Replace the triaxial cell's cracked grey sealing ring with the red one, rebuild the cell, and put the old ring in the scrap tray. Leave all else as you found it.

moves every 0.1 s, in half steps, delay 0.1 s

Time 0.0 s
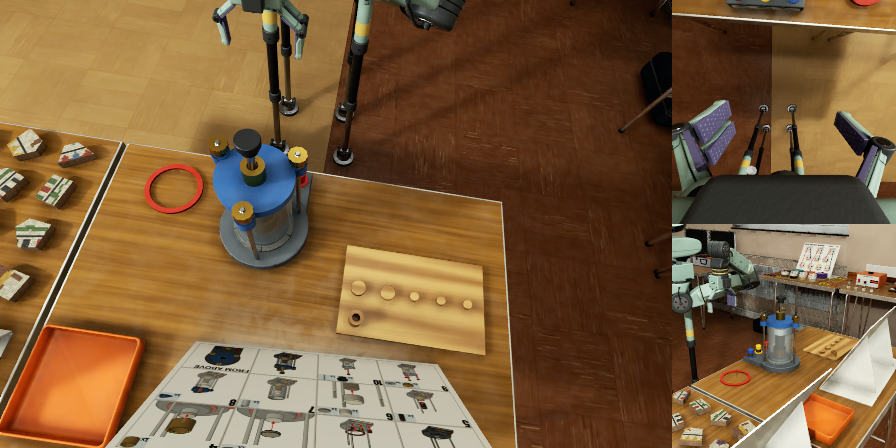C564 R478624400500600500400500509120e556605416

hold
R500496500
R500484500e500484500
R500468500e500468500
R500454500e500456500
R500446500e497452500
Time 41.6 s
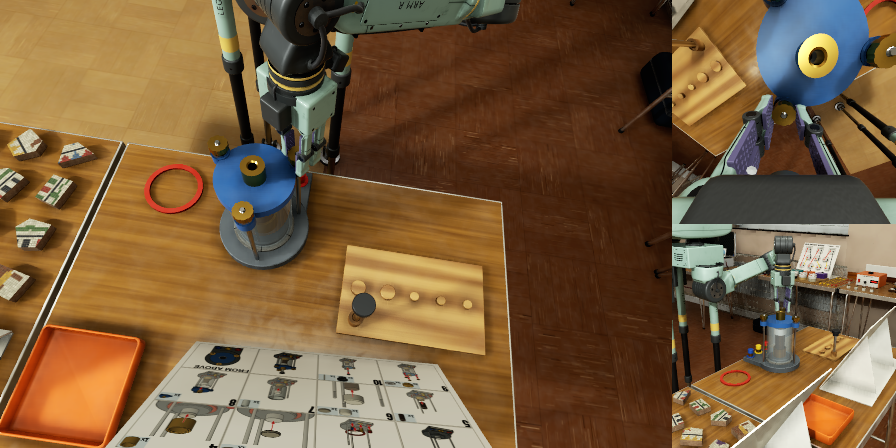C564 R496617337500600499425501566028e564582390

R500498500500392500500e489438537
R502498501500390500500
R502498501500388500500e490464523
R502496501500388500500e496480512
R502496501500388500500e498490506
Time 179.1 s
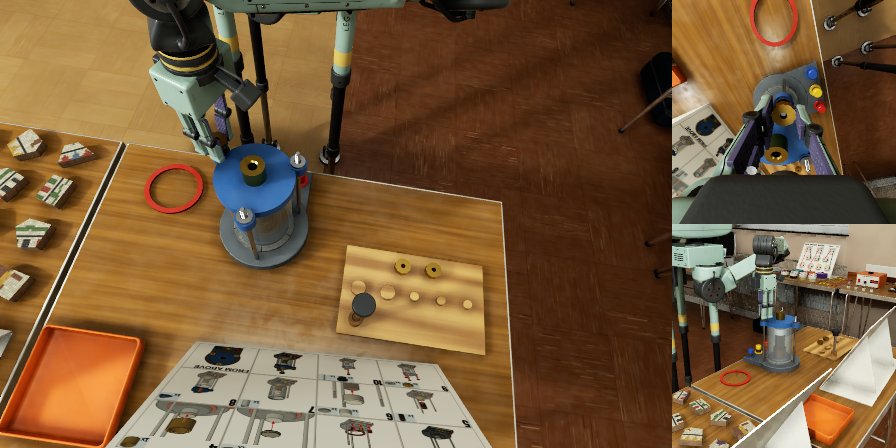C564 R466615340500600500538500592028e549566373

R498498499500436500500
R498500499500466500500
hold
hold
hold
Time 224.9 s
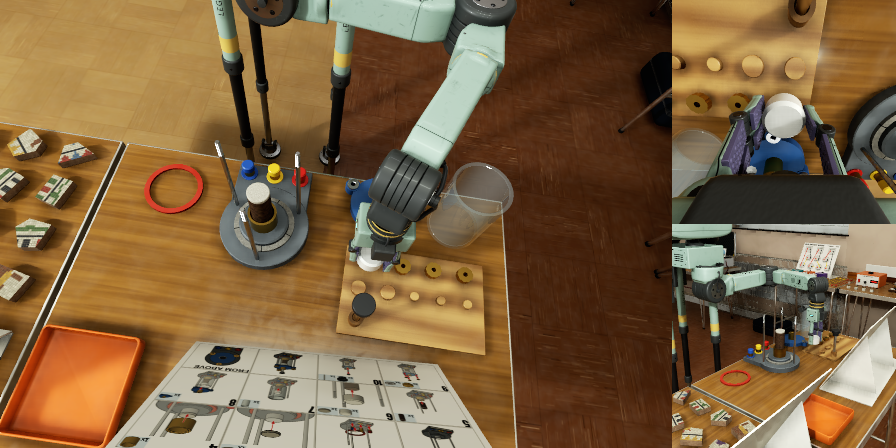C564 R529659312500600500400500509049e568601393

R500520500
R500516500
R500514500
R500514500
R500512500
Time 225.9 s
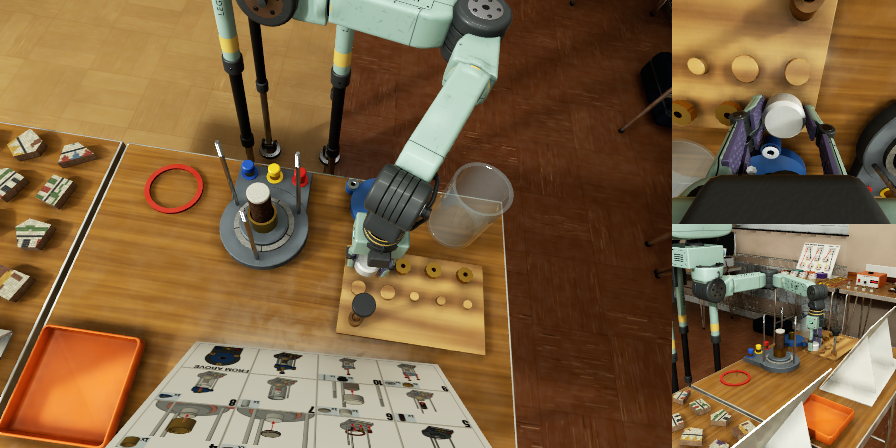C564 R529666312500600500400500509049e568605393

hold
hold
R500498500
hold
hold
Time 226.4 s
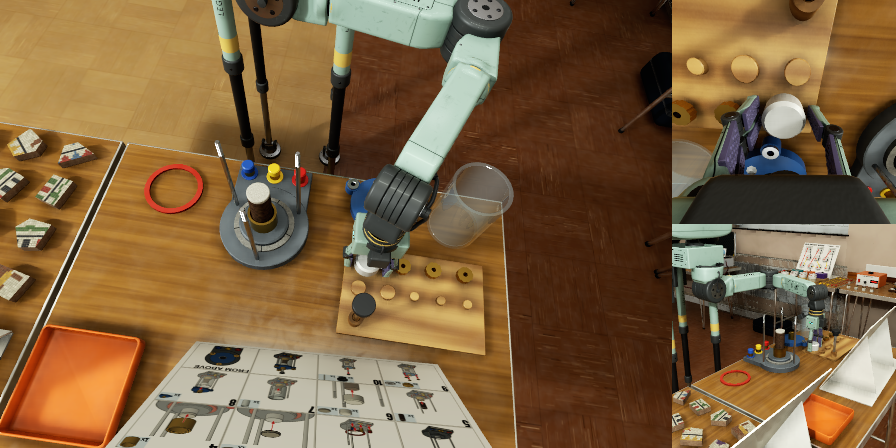C564 R529666312500600500400500509061e568605393

hold
R498490499
R498480499500502500500
R498464499
R500452500500502500500
R501436498500504500500
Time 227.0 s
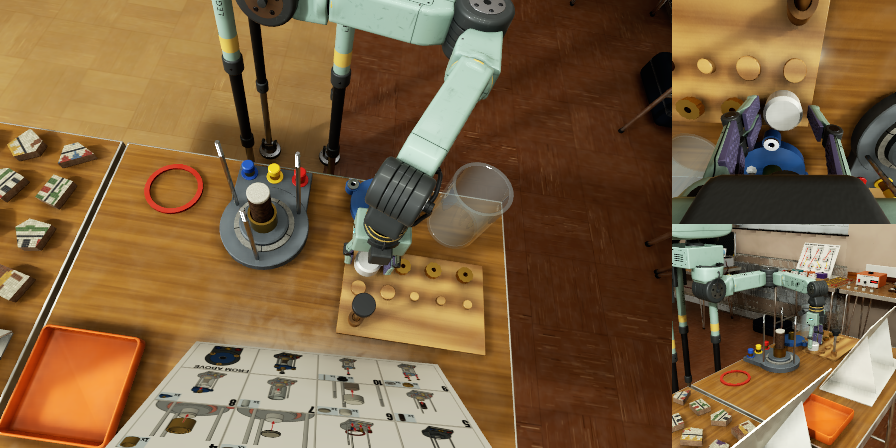C564 R529662311500600500400500510061e568603393

R500424500
R500414500500502500500
R499412502500502500500
R496412502500504500500
R488412503500504500503
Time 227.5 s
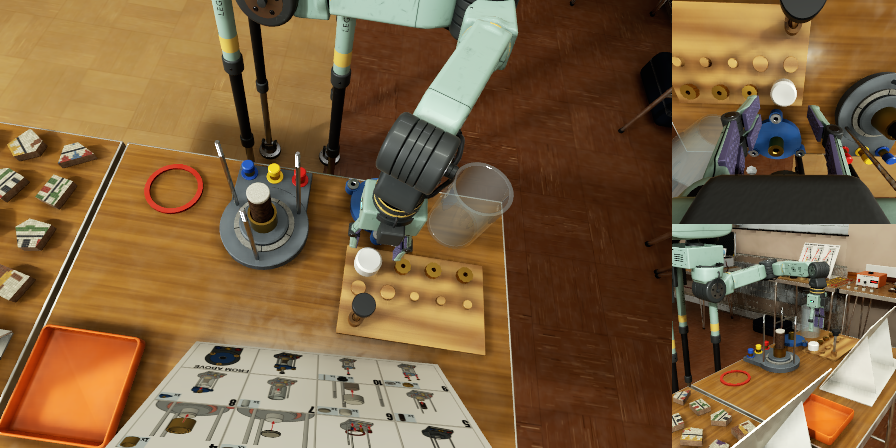C564 R529640312500600499401500512061e567593393

R477418507
R466424511503502500495
R459424513
R455424515500504500493
R451436517500504500504
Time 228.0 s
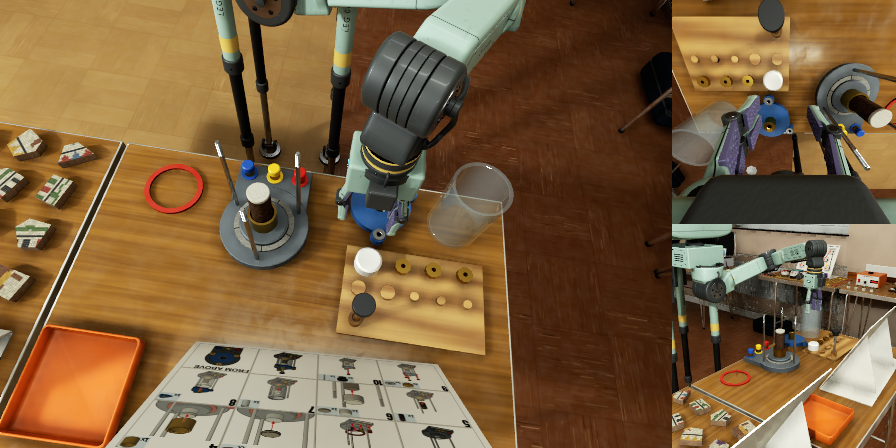C564 R521618314501600500401501514058e564581391

R441446520
R430464526502502501500
R424480532
R418490532500504500500
R417494531500504500503
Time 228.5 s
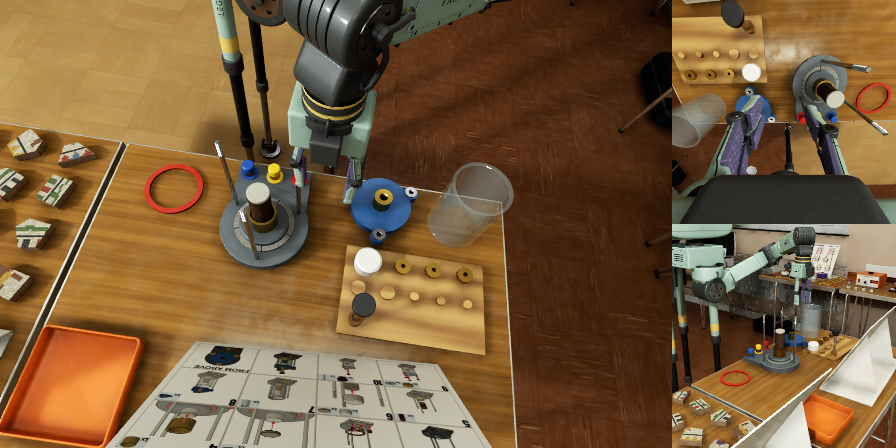C564 R504608321500600500401500517054e560573387

R417496531
R422498527502502501495e479476475
R433504523
R449512519502504501500
R466522514
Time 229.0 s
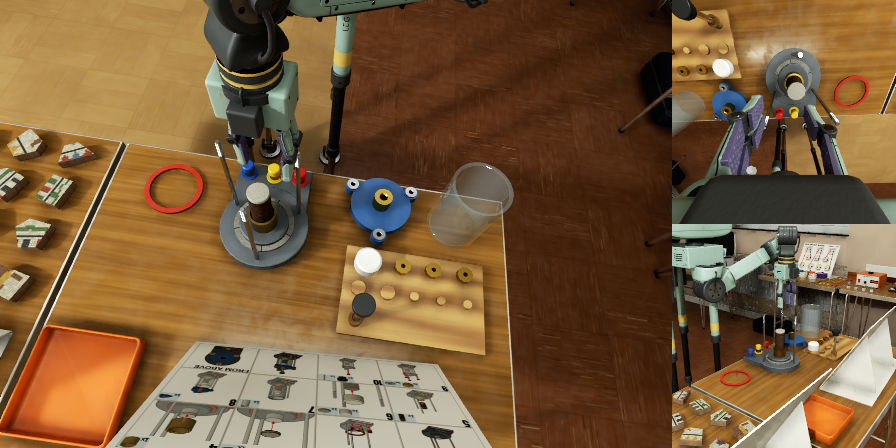C564 R484608328501600500402501519052e554567381

R478530508
R486538504499502502500
R493544502499504502500
R500548500
R500548500e507516498
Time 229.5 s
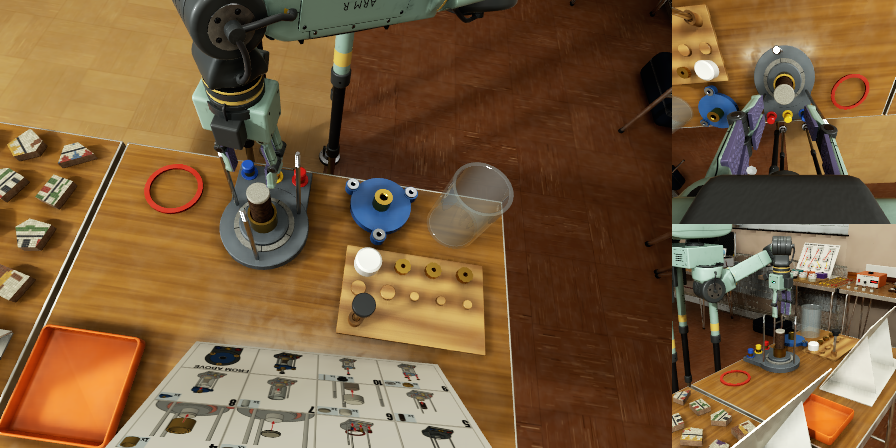C564 R479617330500600500403500522052e554570378

R500548500
R498546499
R500538497
R501528498
R502514501
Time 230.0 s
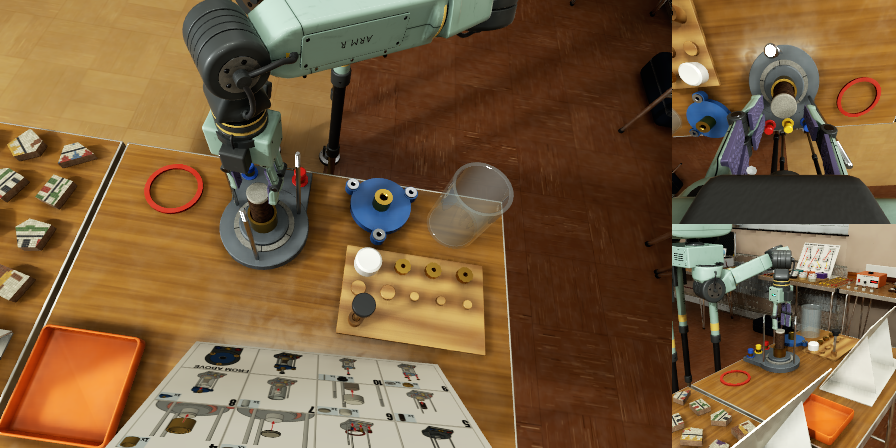C564 R479628329500600500403500522052e556575377

hold
hold
hold
R498508499
R500516500500500500503
R500524500500500500503
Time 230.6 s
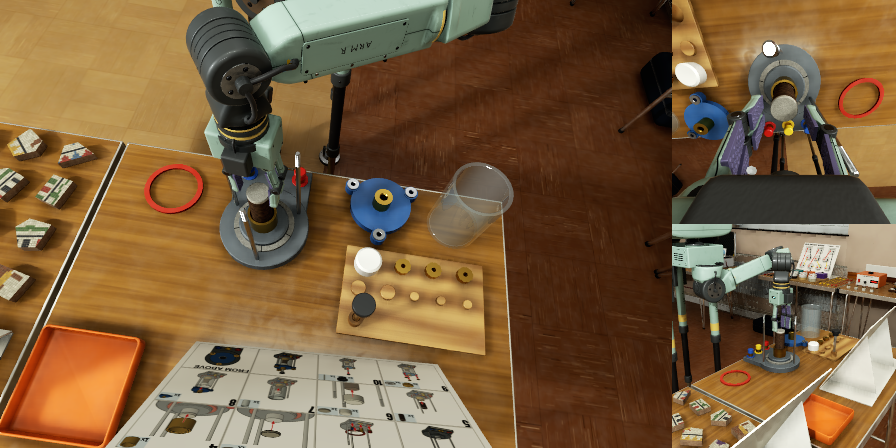C564 R480630329500600499403500522052e556576377

R502528501500500500496
R500532500
R500532500500500500492
R500528500
R502522501
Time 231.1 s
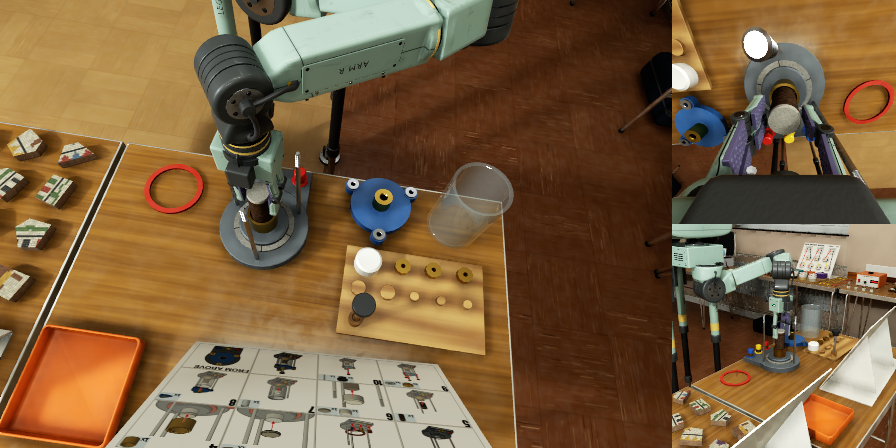C564 R480637329500600500403500522047e557580376

R500512503
R500504500
hold
R500500500500500500494
hold
hold
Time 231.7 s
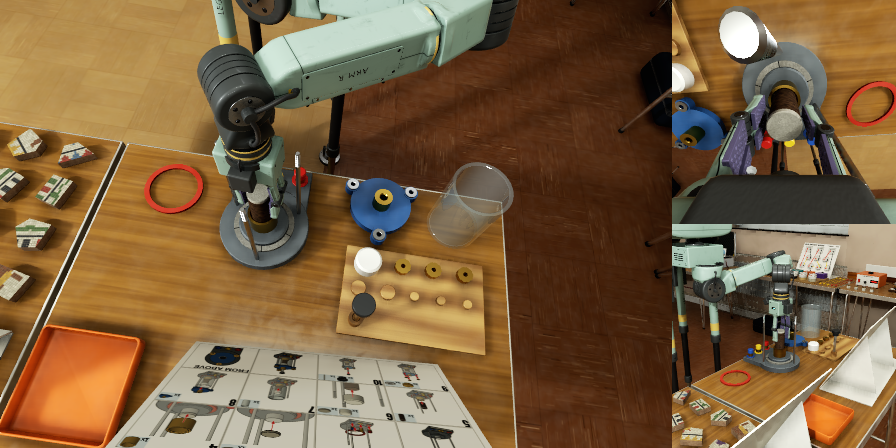C564 R480640329500600500403500522046e557581376

hold
R500500500500500500494
hold
hold
hold
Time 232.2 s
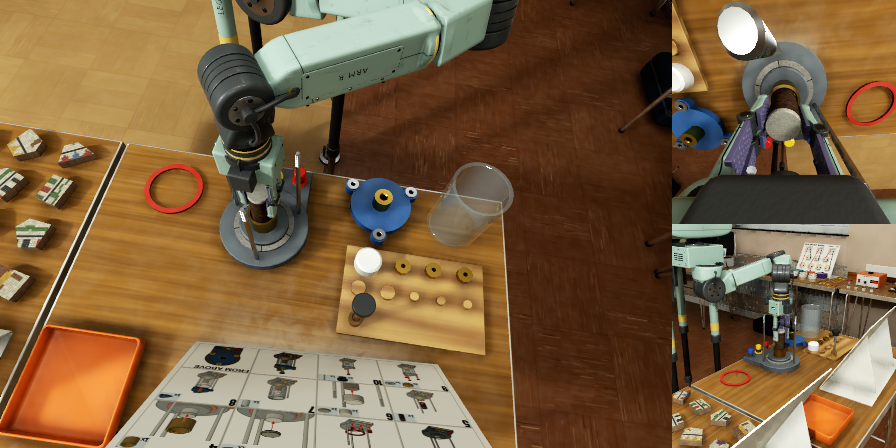C564 R480640330500600500403500522037e557581376

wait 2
R500496500
R500494500
R500490500
R500490500
hold
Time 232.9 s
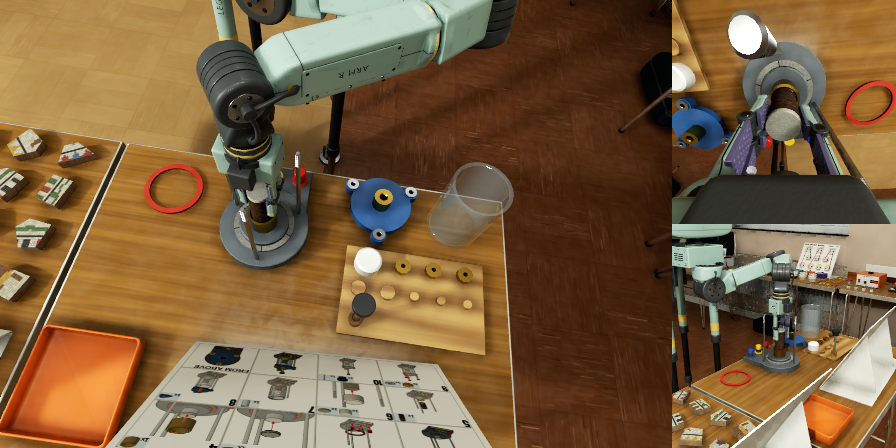C564 R480639330500600499403500522037e557581376

R500496500
hold
hold
hold
R500490500
R502482501
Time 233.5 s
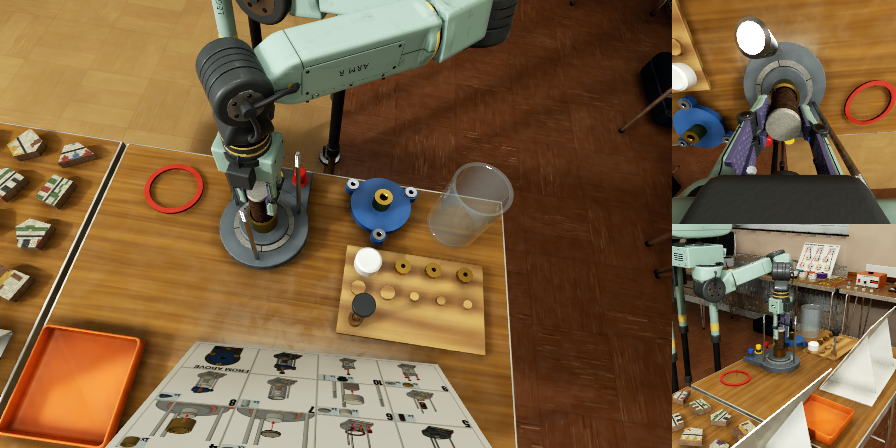C564 R480639330500600500403500522037e557580376

R502474501
R500470500e496482505
R498470499
R500470500
R500474500
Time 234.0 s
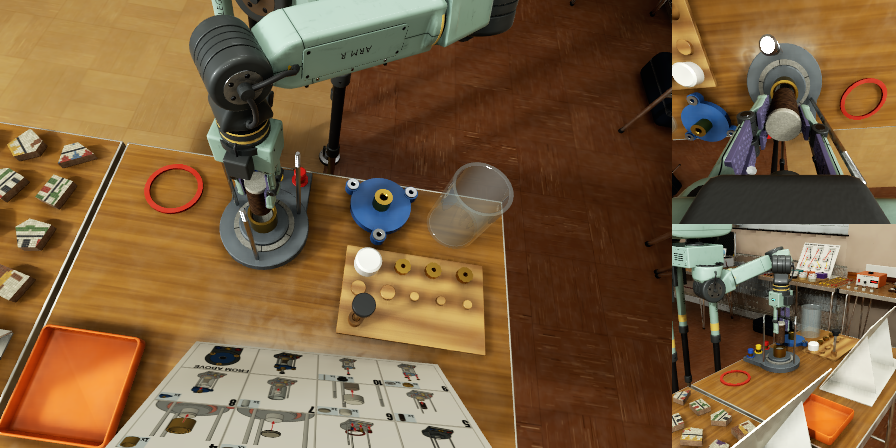C564 R480632330500600499402500522037e557577377

R500478500
R498486499
hold
hold
hold
R500490500500498500500
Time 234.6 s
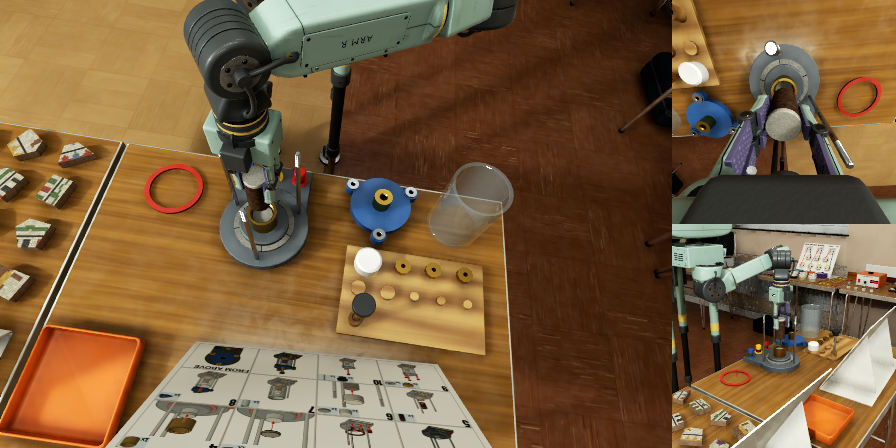C564 R480628330500600500403500522037e556575377

R500478500500496500500
R500464500500494500500
R500454500500494500500
R500440500500494500500
R503432500500496500500e488466511
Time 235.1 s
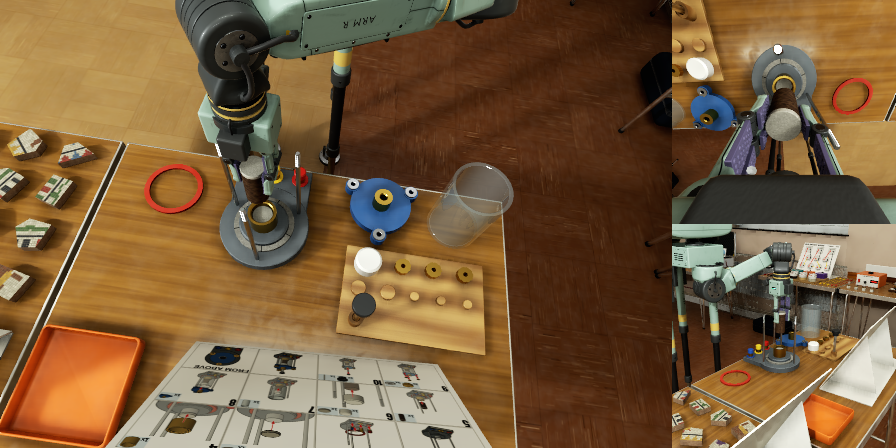C564 R480621330500600500402500519037e555572378

R511436493500496500500
R522448485500494500500
R538468471500494500500
R554484461500494500500
R563496456
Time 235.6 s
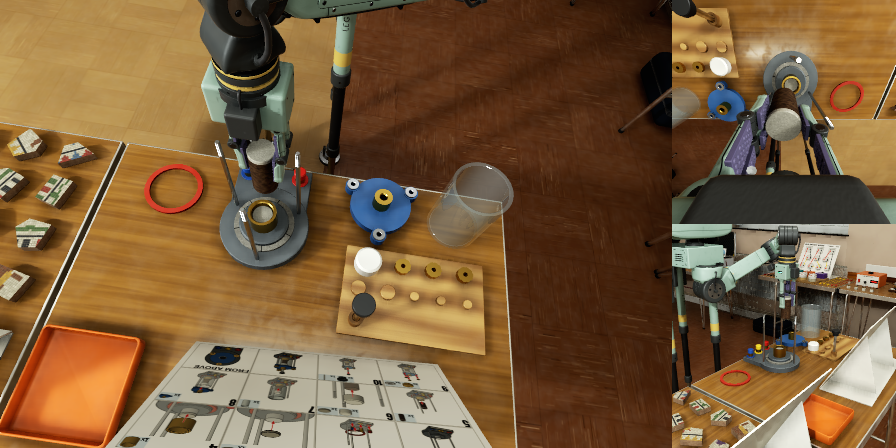C564 R484607326500600499401500514037e554567380

R566502455500496500500
R567502454501494498500e508510506
R566500453500494497500
R565500450498494499500
R564504451498494499500
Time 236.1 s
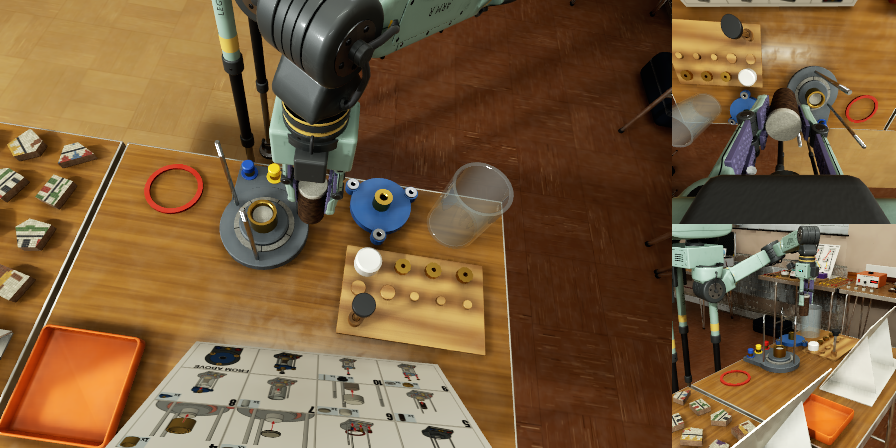C564 R503607313500600500400500509037e556571381

R567508454500494500500
R565512457500496500500
R566518455498494499500
R565524457
R568526457498494499500
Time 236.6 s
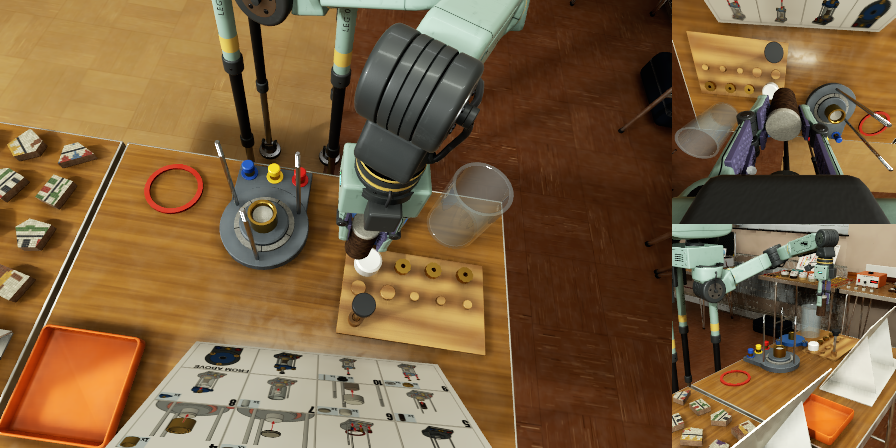C564 R520610301500600500400500504037e557575379

R569526455498494499500
R566524455498494499500
R564526454498496499500
R561528459498496499500
R554532464498494499500
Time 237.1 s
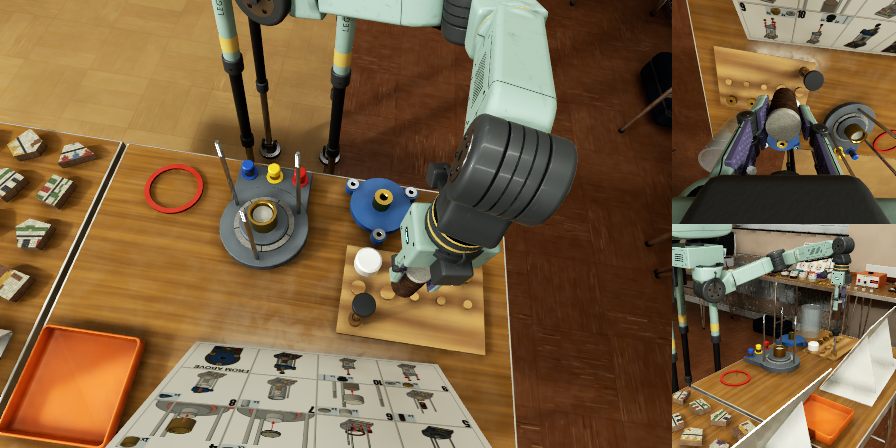C564 R538617290500600500400500499037e556579375

R540546475498494499500
R524560486498494499500
R511574493
R502576497500496500500
R500574500500494500500
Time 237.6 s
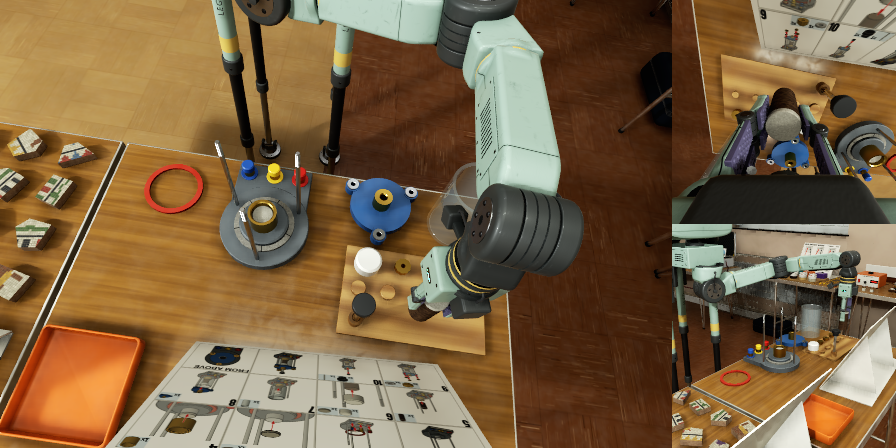C564 R545633285500600500400500495037e557586373

R501568498498494499500
R502558501498494499500
R500546500500494500500
R498534499500494500500
R498524499500496500500
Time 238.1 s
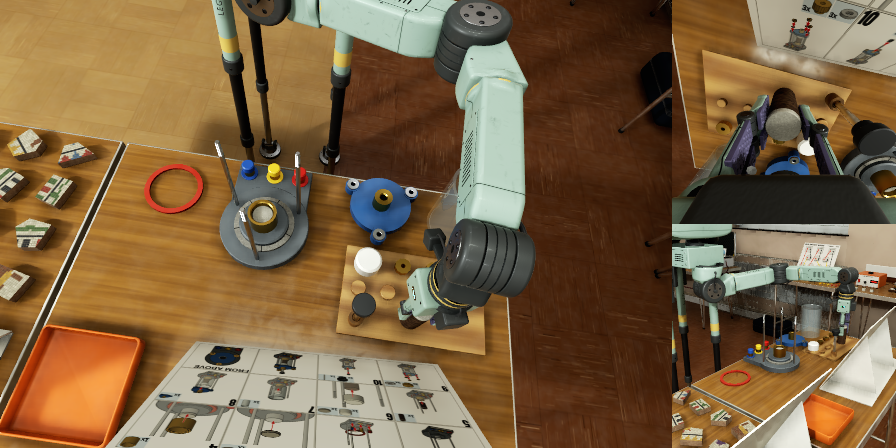C564 R546648285500600500401500489037e559595374

R497516500
R499514502
R500514500
R500514500
R500512500
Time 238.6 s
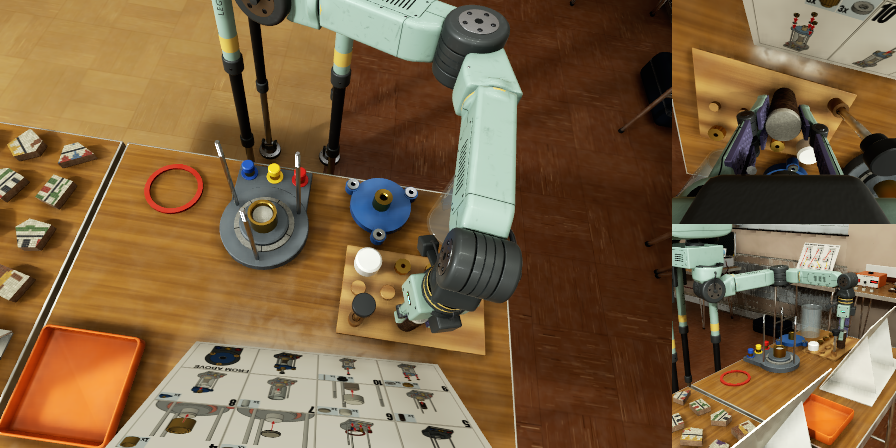C564 R545653285500600500401500488037e559597374

R500512500
hold
hold
hold
R501504498500500500505
R501502498
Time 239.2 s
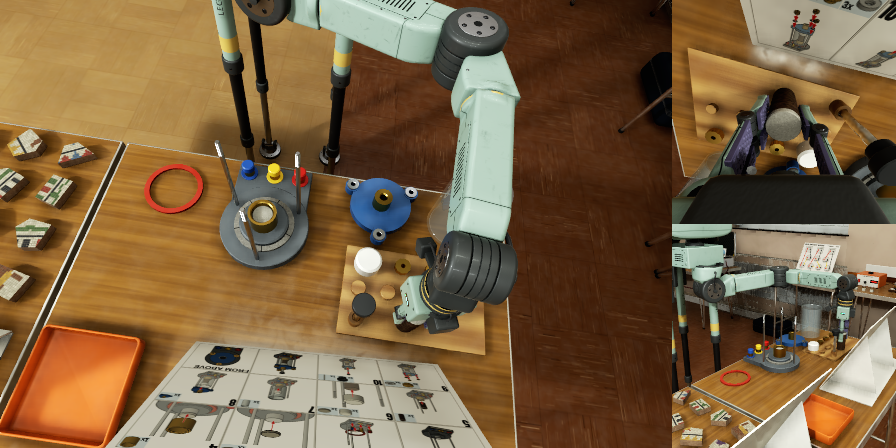C564 R545655285500600500401500488037e560598374

hold
hold
R500500500500500500510
R500500500
hold
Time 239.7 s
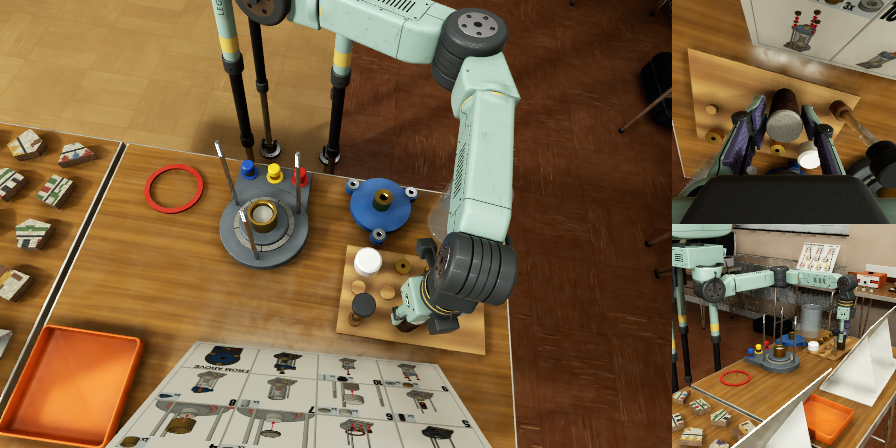C564 R546655284500600500401500488046e560598374

hold
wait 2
R500488500500502500500
R500476500500506500500
R500460500500508500500
R499448502500508500500
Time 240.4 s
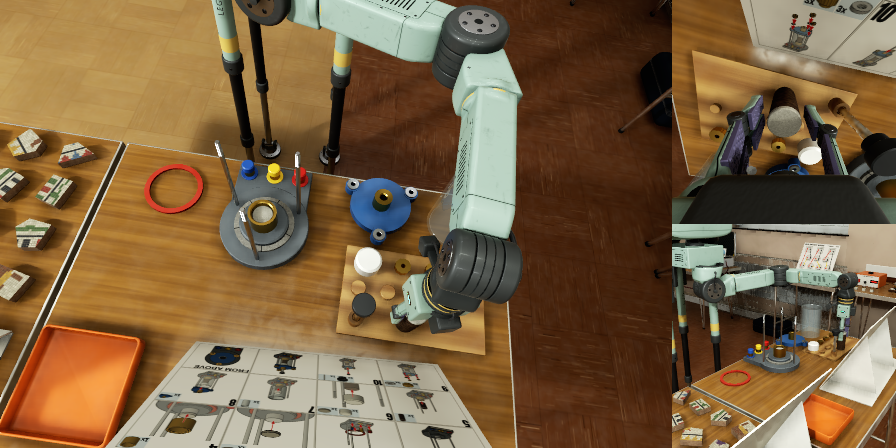C564 R546652284500600500400500490052e559597374

R499432502500508500500
R499422502500508500505
R492418504500508500500
R481426511500508500509
R463440524500508500500
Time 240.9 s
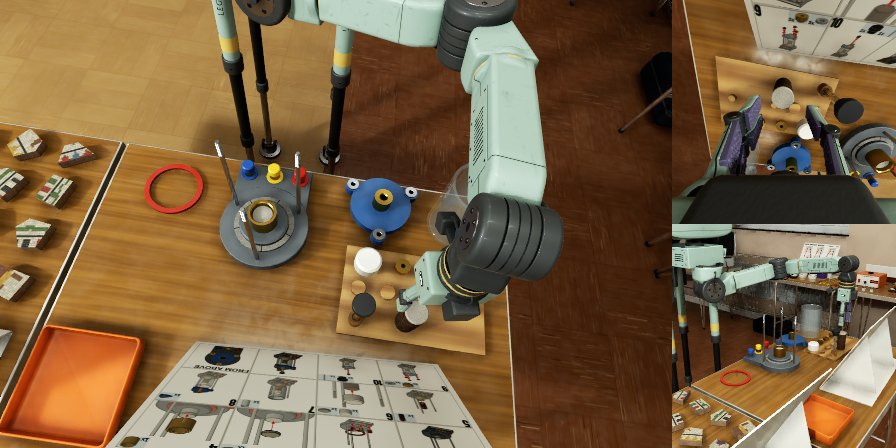C564 R544633285500600499400500498058e558589373

R449448536500508500510
R437454544502508501500
R436458546502508501514
R433458546502508501500
R433458546502508501514
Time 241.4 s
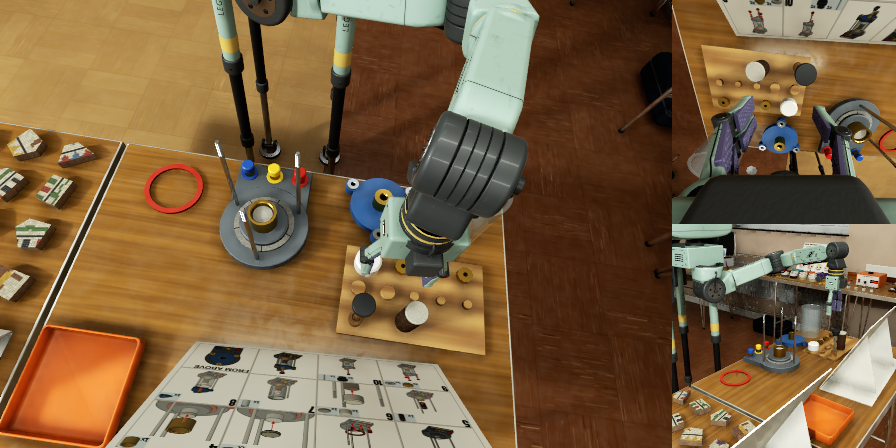C564 R530620295501600499400501505077e559581378

R430456546502508501500e496468512
R428458545502508501513
R428462545502508501500
R427470547502508501512
R427478550502508501500
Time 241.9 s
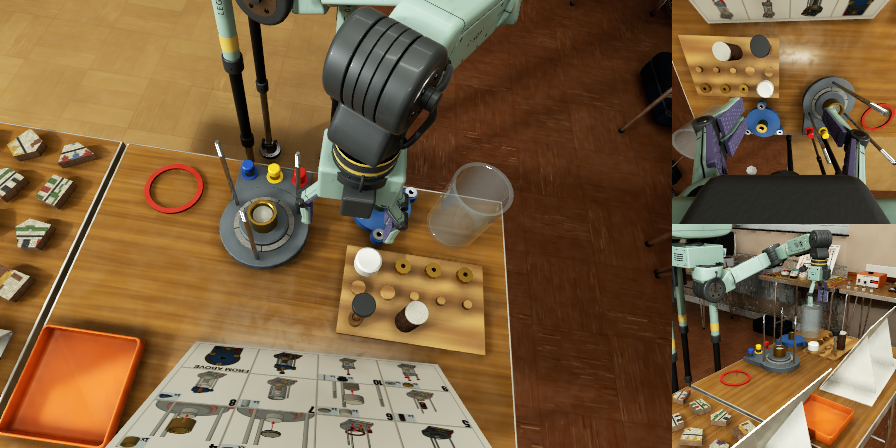C564 R512609307501600499401501512097e558574381

R428486552502508501510
R426494551502508501500
R421500552502508501510e491484495
R421504552502508501500
R423504551502508501508
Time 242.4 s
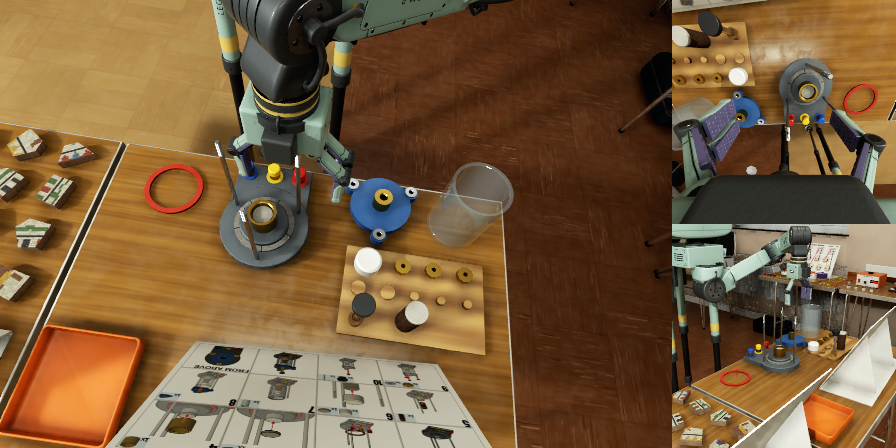C564 R492607321501600499402501519115e556570381

R439514541
R455526531
R472540519
R484550510e505514497
R493560502
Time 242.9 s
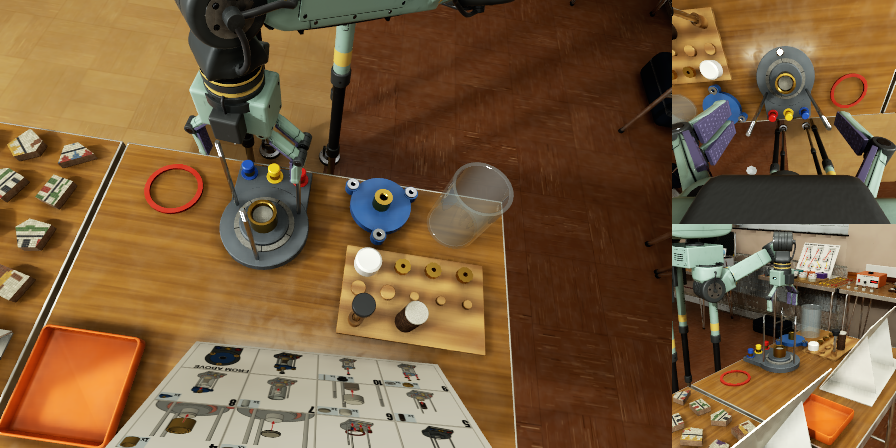C564 R480614329501600500402501522120e554569378

R498566499
R500566497
R500566500
R500564500
R502564501
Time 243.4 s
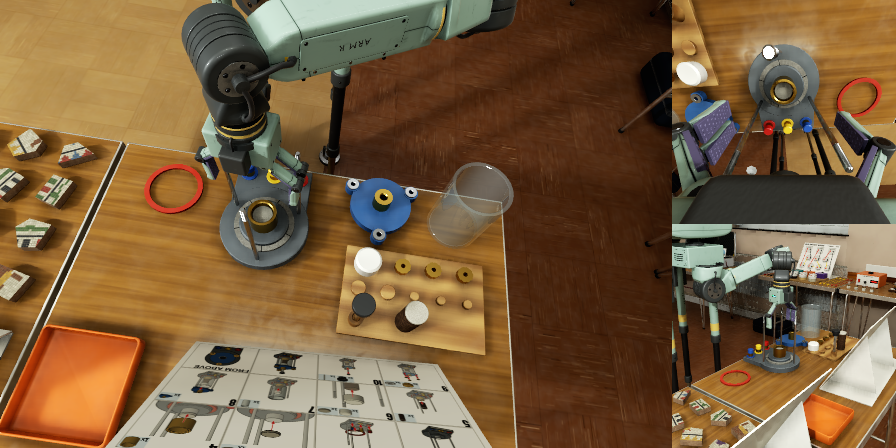C564 R479629329500600500402500522120e556575376

R502556501
R502552501e506518499
R500542500
R500530500
R500514500
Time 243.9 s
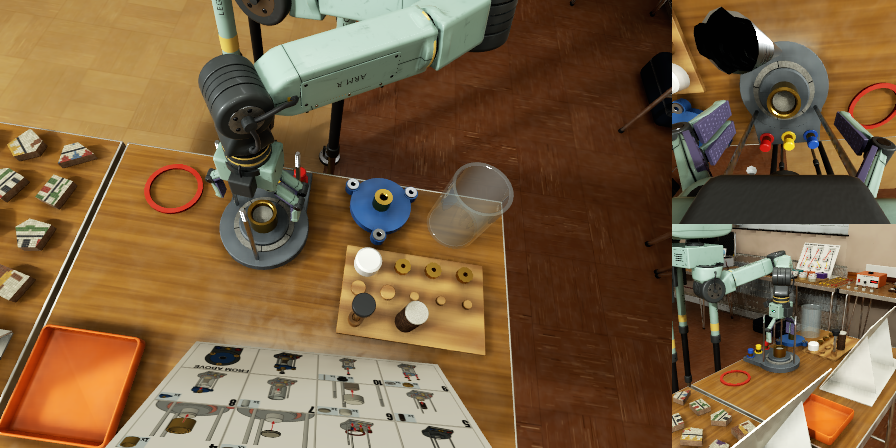C564 R479644329500600500402500522120e557581375

hold
hold
R500508500
R500518500
R502530501
R502536501
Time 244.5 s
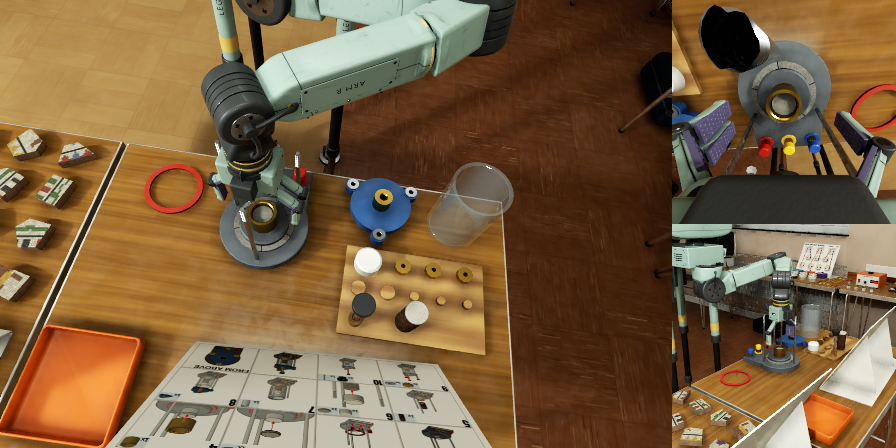C564 R479646329500600500402500522120e557583375

R501538498
R500540500
R500540500
R502538501
R502530501
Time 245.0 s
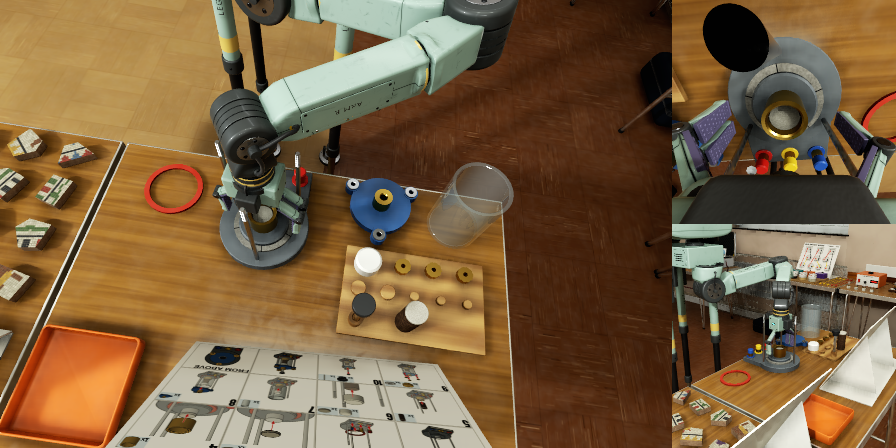C564 R480657329500600500402500522120e558588374

R500524500
hold
hold
hold
hold
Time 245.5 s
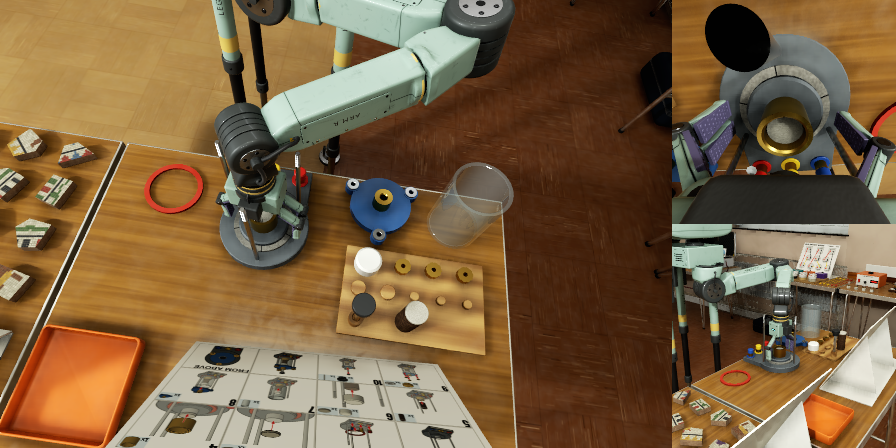C564 R480662329500600500402500522120e558590373

hold
R500506500
R498512499
R498514499
R500512497
R498514499
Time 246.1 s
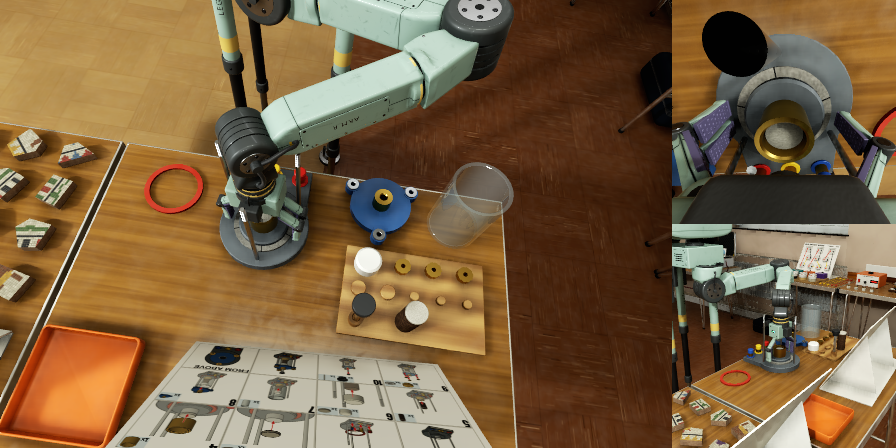C564 R480664329500600500402500522120e558591373

R498512499
R500508500
R500502500
hold
hold
R500500500500500500489
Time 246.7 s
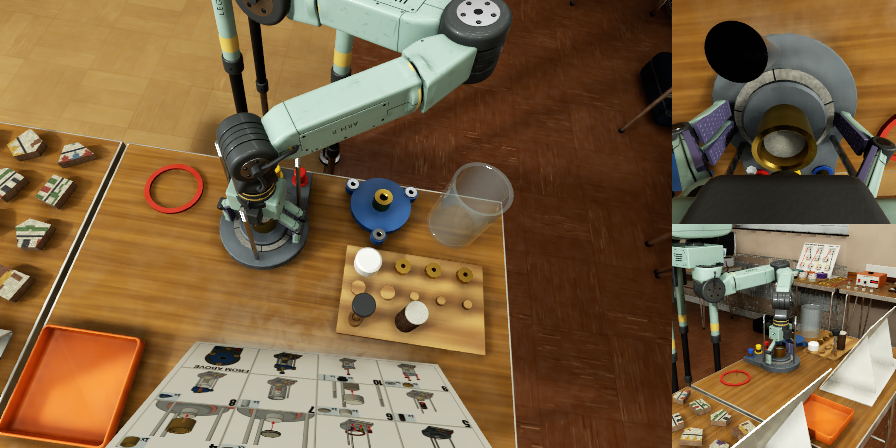C564 R479666329500600500402500522120e558592372

hold
hold
hold
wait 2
R500502500500500500495
hold
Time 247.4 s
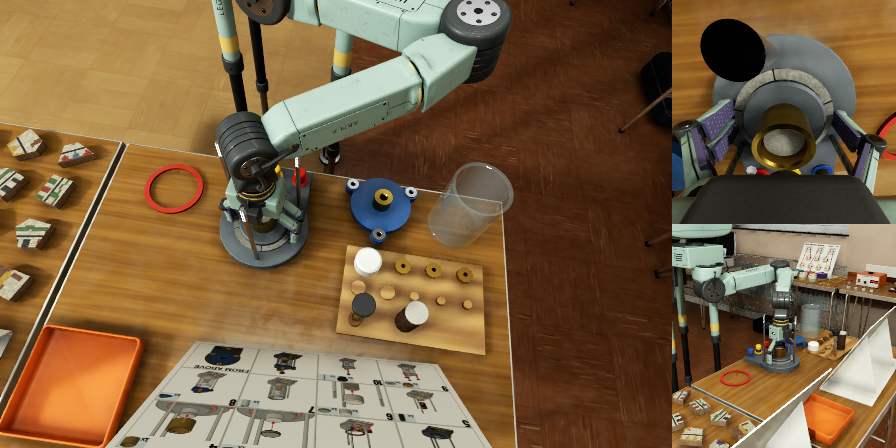C564 R479666329500600500402500522113e558592372

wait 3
R500500500
R500496500
R500492500
R500492500
hold
R500498500
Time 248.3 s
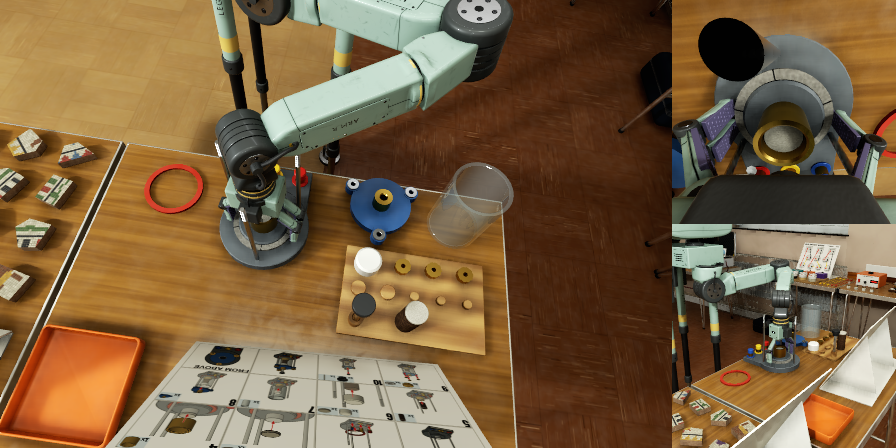C564 R479664329500600500402500522113e558591372

hold
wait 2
R500492500
R500484500
R501476498
R501474498
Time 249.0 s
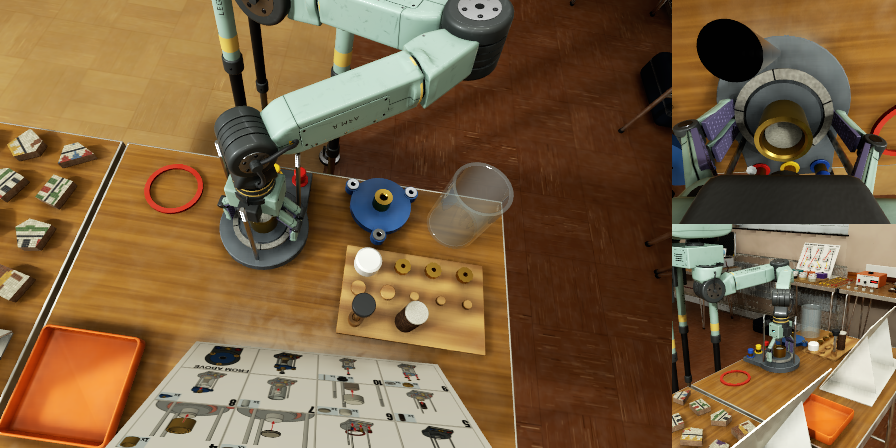C564 R479663329500600500402500522113e558590373

R500468500
R499462502
R499450502
R500440500
R500432500
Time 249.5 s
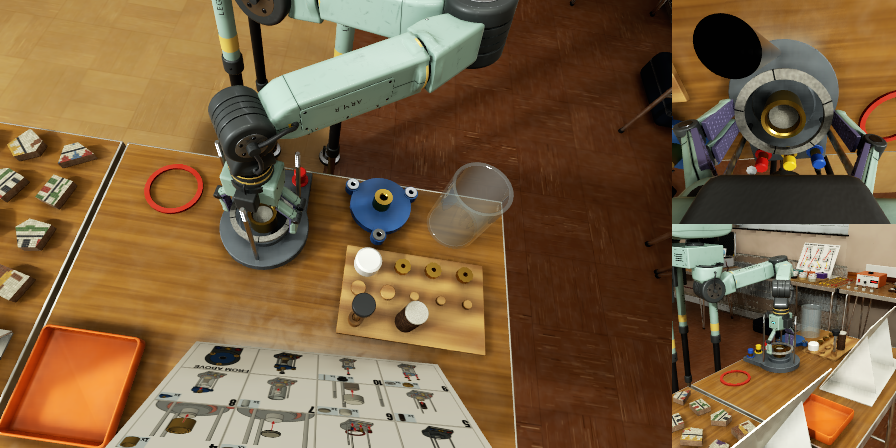C564 R479655329500600500402500522113e558586374

R500428500
R500426500
R500426500
R500428500
R500428500
